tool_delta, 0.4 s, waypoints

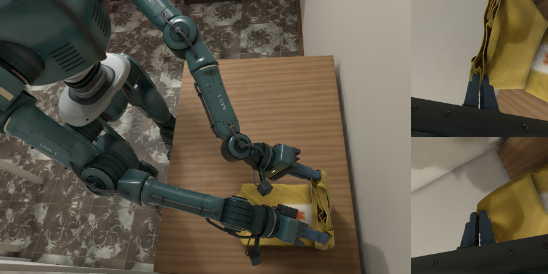R 146 711 83, 87 46 -18, -38 85 36, 5. L 154 709 225, 87 43 -23, -44 90 2, 5. Base. Camera 921, -14 89 44, 99 16 0

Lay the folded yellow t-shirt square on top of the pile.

R552629429475513498495 L506636430473503498495 B500500500
